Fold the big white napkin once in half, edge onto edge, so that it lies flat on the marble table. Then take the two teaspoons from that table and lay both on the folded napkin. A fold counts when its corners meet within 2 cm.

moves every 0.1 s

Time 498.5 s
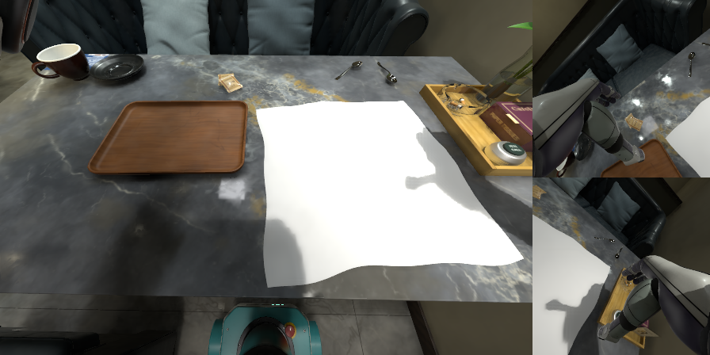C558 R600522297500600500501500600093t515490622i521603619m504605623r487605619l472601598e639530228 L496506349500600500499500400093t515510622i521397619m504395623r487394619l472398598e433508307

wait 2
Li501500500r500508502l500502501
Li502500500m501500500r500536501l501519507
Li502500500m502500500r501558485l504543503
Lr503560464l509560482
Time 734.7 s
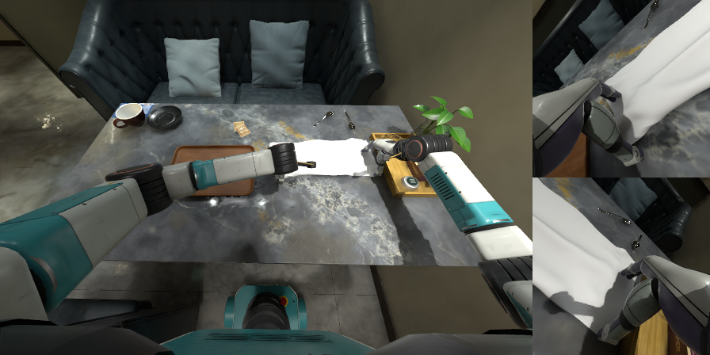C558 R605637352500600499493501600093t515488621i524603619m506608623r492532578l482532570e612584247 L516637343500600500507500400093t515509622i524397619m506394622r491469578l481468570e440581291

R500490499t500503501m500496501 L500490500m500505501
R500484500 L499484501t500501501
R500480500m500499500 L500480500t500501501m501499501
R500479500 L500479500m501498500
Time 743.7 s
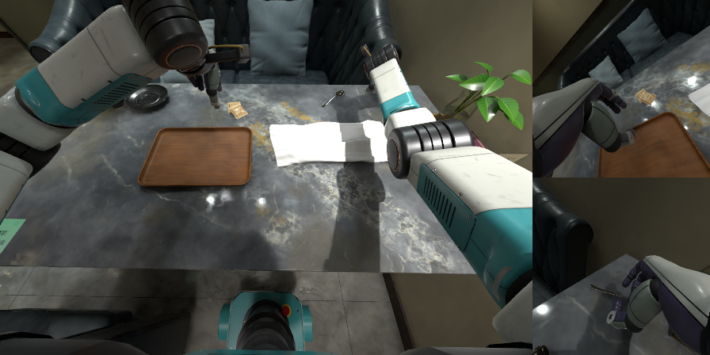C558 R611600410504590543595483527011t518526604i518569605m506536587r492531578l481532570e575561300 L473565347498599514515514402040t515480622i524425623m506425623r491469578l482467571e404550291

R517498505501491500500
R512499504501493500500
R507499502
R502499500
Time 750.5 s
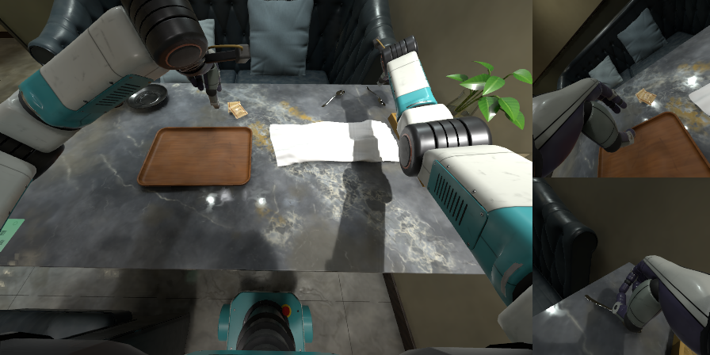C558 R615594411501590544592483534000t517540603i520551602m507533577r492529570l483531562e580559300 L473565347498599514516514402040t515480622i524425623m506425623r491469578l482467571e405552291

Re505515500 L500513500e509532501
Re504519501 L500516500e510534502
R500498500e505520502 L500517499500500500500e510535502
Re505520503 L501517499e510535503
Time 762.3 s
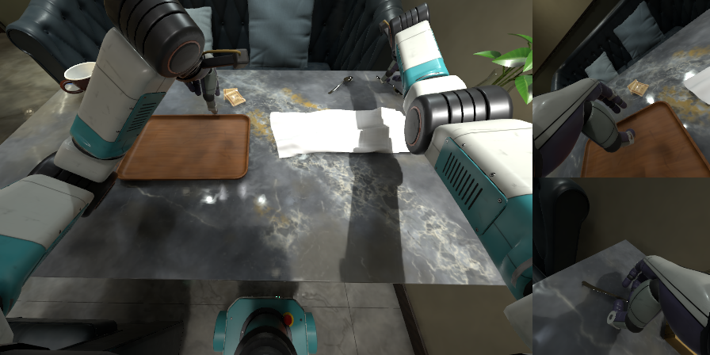C558 R614589402498598520597497526011t517526604i517569606m506536587r491531578l482532570e577549304 L473564341498599514515514402040t515480622i524425623m506425623r491469578l482467571e416570287

R499510498497496503500
R500507499
R500504499
R500501500500500500500
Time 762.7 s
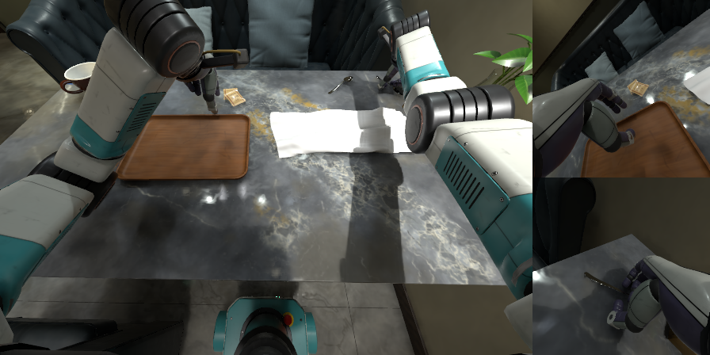C558 R614593401495598517596500529011t517526604i517569606m506536587r491531578l482532570e577548304 L473564341498599514515514402040t515480622i524425623m506425623r491469578l482467571e416570287

hold
Rt500503499i500496499
Rt501505500i501495499
Ri501495499
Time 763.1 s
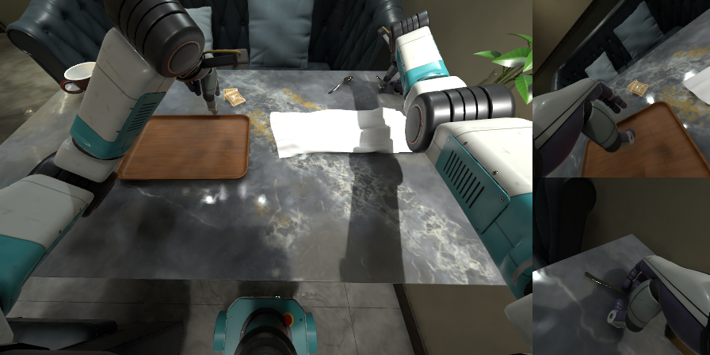C558 R614593401495598517596500529007t517529604i518566605m506536587r491531578l482532570e577548304 L473564341498599514515514402040t515480622i524425623m506425623r491469578l482467571e416570287

Rt500503500i501495499
Rt500502500i501495499
Ri501495499
Rt500503500i500496499
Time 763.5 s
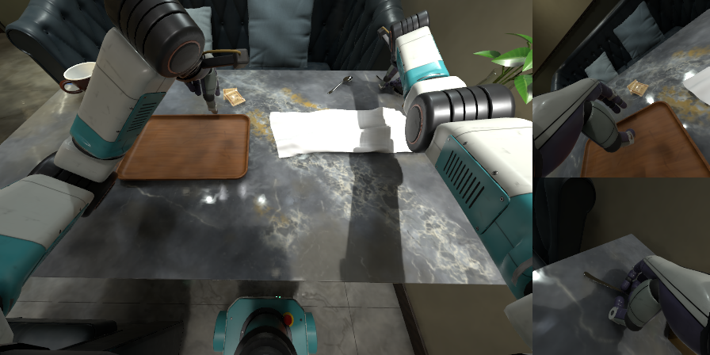C558 R614593402495598517596500529001t518532604i519560604m506536587r491531578l482532570e577548304 L473564341498599514515514402040t515480622i524425623m506425623r491469578l482467571e416570287

R500500500t500503499i500496499 L500500500
R499500501t500504499i500496499
Rt500504500i501496499
Rt500504500i501497499
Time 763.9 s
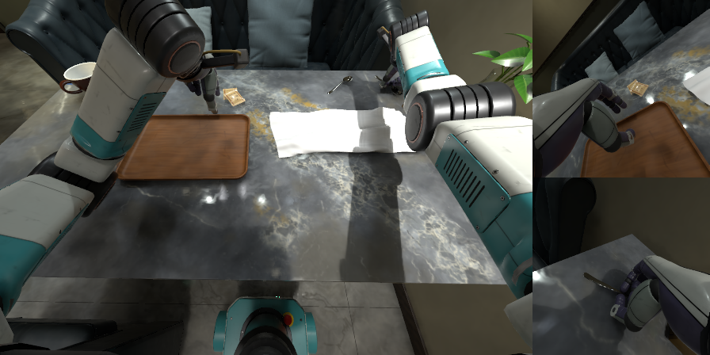C558 R614593402495598517596500530000t518536604i519555603m506536587r491531578l482532570e577548304 L473564341498599514516514402040t515480622i524425623m506425623r491469578l482467571e416570287

Rt500501500i500499500 L500499500
Rt500501498i500498499m500499498r500500498l501500499
Rt500502497i500497498m500498496r500499496l501499496
Rm500498496r500499496l502499496
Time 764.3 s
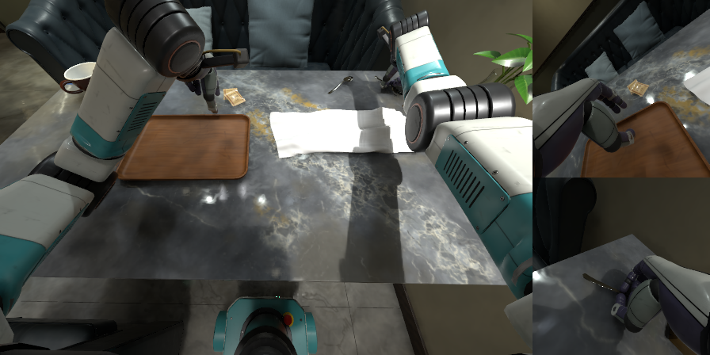C558 R614593402495598517596500529000t518538603i520554603m506535585r492531577l482532568e577548304 L473564342498599514516514402040t515480622i524425623m506425623r491469578l482467571e416570287

Rt501503499i501496498m500498496r500499496l502499496
Rm500498496r500499496l501499496
Rm500498496r500499496l501499496
Rm500499496r500499496l501500497
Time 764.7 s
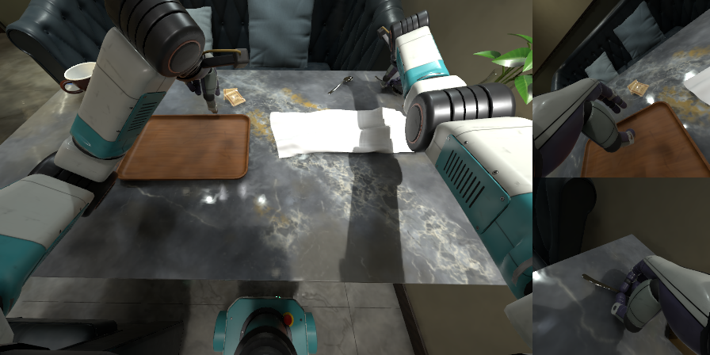C558 R614593402495598517596500529000t518538604i520554602m507533580r492530572l483530563e577548304 L473564342498599514516514402040t515480622i524425623m506425623r491469578l482467571e416570287

Rt500503498m500499496r500499496l501500497
hold
Rm500500497r500500496
hold
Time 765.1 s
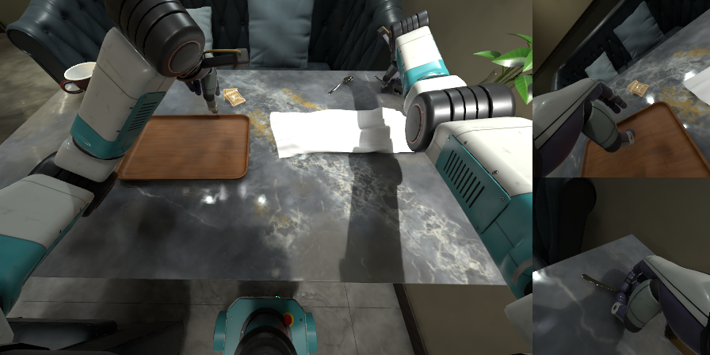C558 R614593402495598517596500529000t518539603i520554602m507532576r492529569l484530560e577548304 L473564342498599514516514402040t515480622i524425623m506425623r491469578l482467571e416570287

R501498499
R501494499m500500497r500500497
R500490499t500502499i500498499m500500498
R500485500t500501500m500501500r500500498l500501501
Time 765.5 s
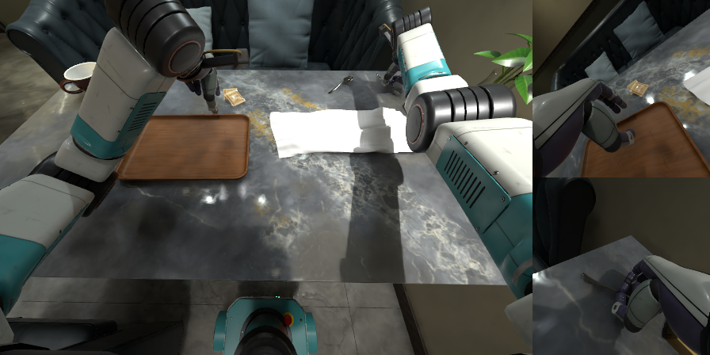C558 R614591401495598517596500529000t518539603i520553602m507532573r492529567l484530559e577548304 L473564341498599514515514402040t515480622i524425623m506425623r491469578l482467571e417570287

R500480500m500501502r499501499l500501502
R500474500t500502499i501497498r499501500l500500503
R500473499m500500502
R500473499t500503499i500497499m500500501r500500499
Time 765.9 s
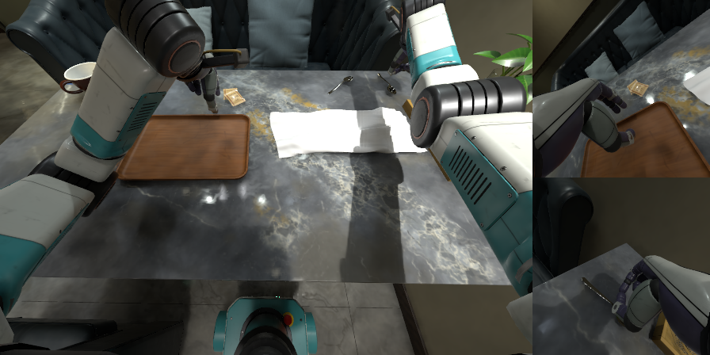C558 R614581402495598517596500529000t518540603i521552601m507533575r492530568l483531560e578545304 L473564341498599514515514402040t515480622i524425623m506425623r491469578l482467571e417570287

R500479499t500503499i500497499m500499500r500500498l501500501
R500489500t500504499m500500498r500500497l501500500
Rm500500498l501500499
R500500500r500500496
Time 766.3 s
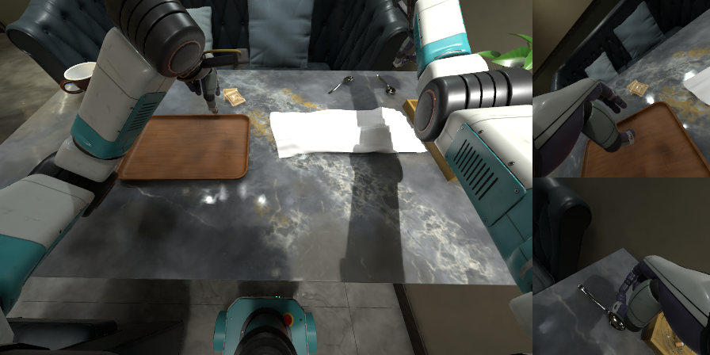C558 R614576401495598517596500529000t518540603i520551602m507533574r492530567l483531559e578543305 L473564341498599514515514402040t515480622i524425623m506425623r491469578l482467571e417570287

Rm500500499
Rt500502499i500499499m500500501r500500499l500500501
Rm500500502r500500501l500501503
R499499500t500501499i500500499m500500503r500500502l500501504
R498499500m500500503
Rr499500501l501500503
hold
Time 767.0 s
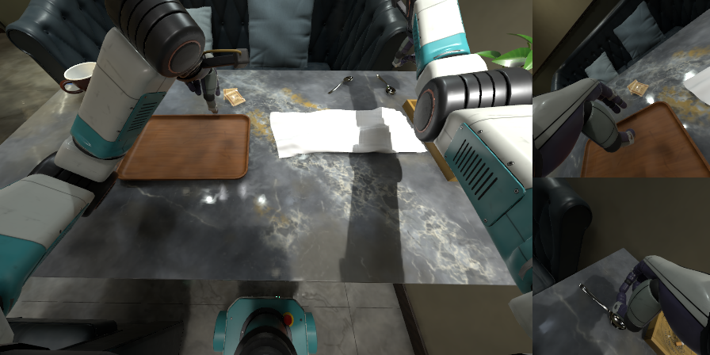C558 R613576402495598517596500529000t517540603i520552602m507533577r492530570l483531563e578543305 L473564341498599514515514402040t515480622i524425623m506425623r491469578l482467571e417570287

Rt500502499i500498499m500501501
hold
R499503500501502500500t501499500i500502500m500501502r500500501l501500502
R498508501503504500500t500492501i498510503m500501505r500501503l500500504
R496512502504505500500t500489500i498515503m499502507r500500505l500500505
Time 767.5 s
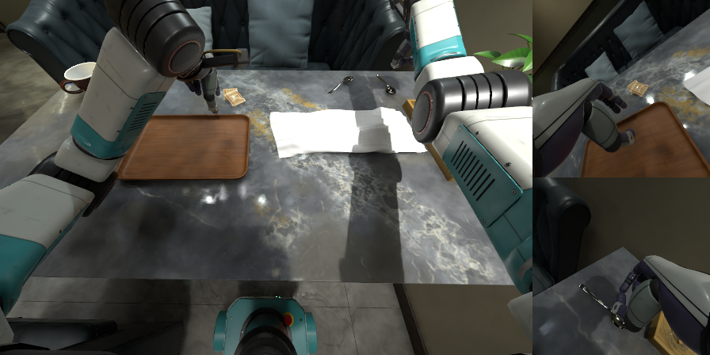C558 R613577402495598519596499526000t518538603i519555602m507534580r492530572l482531564e577544305 L473564341498599514515514402040t515480622i524425623m506425623r491469578l482467571e417570287

R495515503505506500500t500489501i498513503m499502507r500500505l500500504
R495518503505507499500t500493501i499508501m500501503r500501503l500501502
R495521503506508499500t500496500m500501502r500501502l500501502
R496520502506508499500l500501502
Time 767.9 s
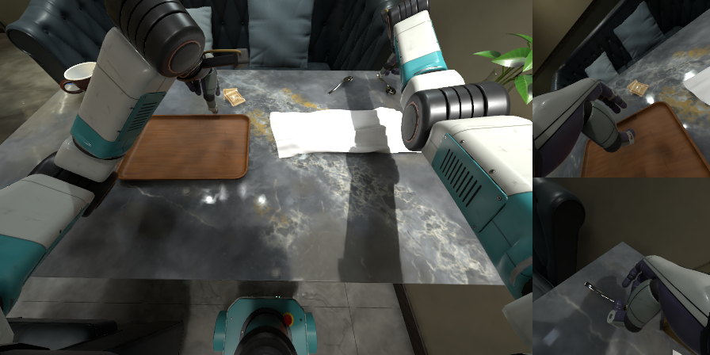C558 R611585404499596527599497516010t518527604i518569605m506536586r492531577l482531568e575548304 L473564341498599514515514402040t515480622i524425623m506425623r491469578l482467571e417570287

R498518500505507499500l500501503
R499514499505506500500l500501502
R499512499504505500500
R500508500
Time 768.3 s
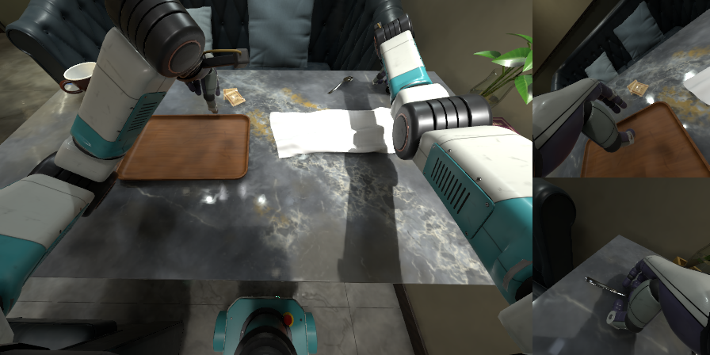C558 R611592404502594534600496506011t517526604i518569605m506536587r492531578l482532570e573552303 L473564341498599514515514402040t515480622i524425623m506425623r491469578l482467571e416570287

R500505499
R500501499
L500500500
L501500500
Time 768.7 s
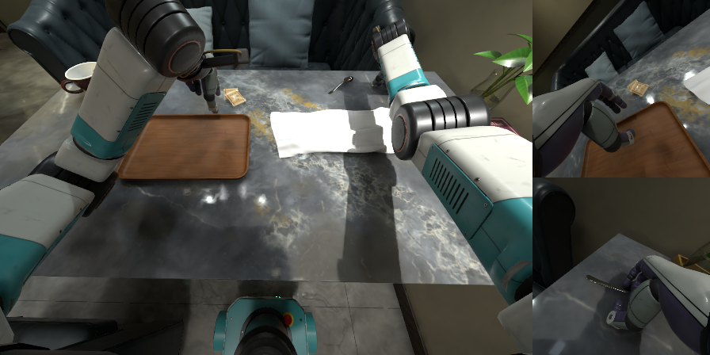C558 R611593404502594534600495506011t517526604i518569605m506536586r492531578l482532570e573552304 L473564342498599514515514402040t515480622i524425623m506425623r491469578l482467571e417570287

hold
Rm500500501
hold
R500500499
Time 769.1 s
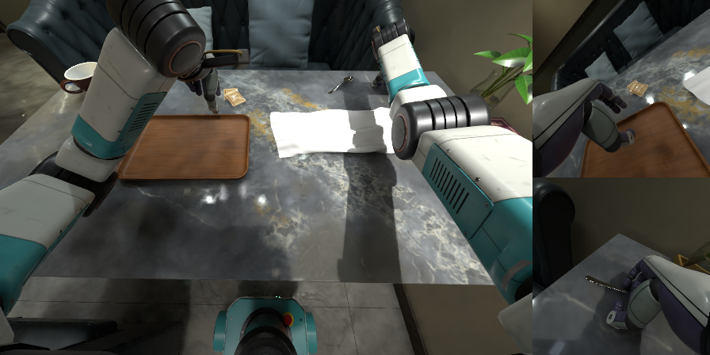C558 R611593404502594534600495506011t517526604i518569605m506536586r492531578l482532570e573552304 L473564342498599514515514402040t515480622i524425623m506425623r491469578l482467571e417570287

R499500500m500500501
R500499499497498500500
R500497499494496499500
R501498498493495499500m500500501
